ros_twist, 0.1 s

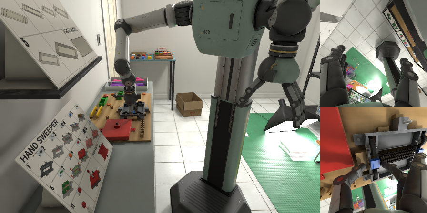R 329 -400 862, -23 -23 -94, -66 -68 33, 37, tips 0 -28 145, 23 96 135, 0 27 147, -23 97 133. L 455 359 1158, 0 0 -100, 0 -100 0, 126, tips 0 76 145, 23 -74 147, 0 -74 147, -23 -74 147. Base. Camera 1032 502 1400, -66 -63 -41, -69 72 0

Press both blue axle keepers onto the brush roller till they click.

right_twist: {linear: {x: 0.000, y: 0.000, z: 0.000}, angular: {x: 0.00, y: 0.00, z: 0.00}}
right_gripper: {position: 0.037}
right_thumb: {thumb_x: 0.000, thumb_y: 0.000, thumb_z: 0.000}
right_index: {index_x: 0.000, index_y: 0.000, index_z: 0.000}
right_middle: {middle_x: 0.000, middle_y: 0.000, middle_z: 0.000}
right_ring: {ring_x: 0.000, ring_y: 0.000, ring_z: 0.000}
left_twist: {linear: {x: 0.000, y: 0.000, z: 0.000}, angular: {x: 0.00, y: 0.00, z: 0.00}}
left_gripper: {position: 0.126}
left_thumb: {thumb_x: 0.000, thumb_y: 0.000, thumb_z: 0.000}
left_index: {index_x: 0.000, index_y: 0.000, index_z: 0.000}
left_middle: {middle_x: 0.000, middle_y: 0.000, middle_z: 0.000}
left_ring: {ring_x: 0.000, ring_y: 0.000, ring_z: 0.000}
cmd_vel: {linear: {x: 0.000, y: 0.000}, angular: {z: 0.00}}
